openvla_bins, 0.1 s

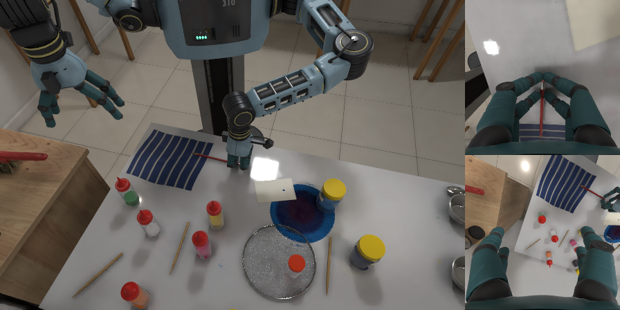R -298 -88 589, 4 59 81, 99 -12 4, 112, tips 19 -66 131, 19 66 131, -19 66 131, -19 -66 131. L 25 22 876, 4 59 80, -28 78 -56, 0, tips 19 8 131, 19 -6 130, -19 -11 131, -19 11 131. Base. Camera 735, -4 -59 -80

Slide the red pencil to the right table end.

128 128 128 128 128 128 255 128 128 128 128 128 128 128 128 128 128 128 128 124 127 129 128 128 128 1 128 128 128 128 128 128 128 128 128 128 128 128 128 128 128
